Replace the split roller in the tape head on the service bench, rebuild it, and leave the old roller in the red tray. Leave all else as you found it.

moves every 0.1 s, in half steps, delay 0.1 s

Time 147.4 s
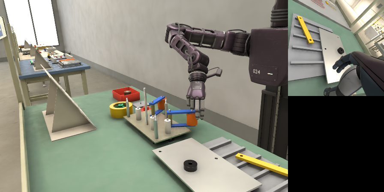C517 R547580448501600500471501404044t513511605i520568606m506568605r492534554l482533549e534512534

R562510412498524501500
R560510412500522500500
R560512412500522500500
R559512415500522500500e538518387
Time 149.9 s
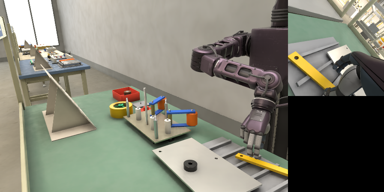C517 R576593404500600501431500427044t513511605i520568606m506568605r492534555l482533550e553536475

R503534501500502500500e504546505
R501532502e504540505
R500528500e504532505
R502516499e503522503
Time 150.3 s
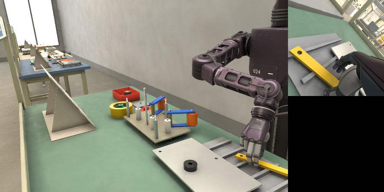C517 R577599404500600500430500428044t513511605i520568606m506568605r492534555l482533550e554544476

Re501508502
hold
hold
Rt500505500i500495500m500495500
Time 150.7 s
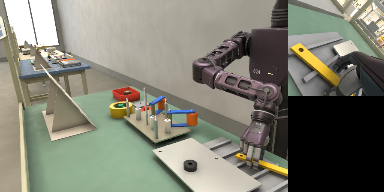C517 R577601403500600500430500428044t513511605i520568606m506568605r492534555l482533550e555545476

hold
Rt500505500i500494500m500495500
Rt500505500i500494500m500495500
Rt500504500i500494500m500495500
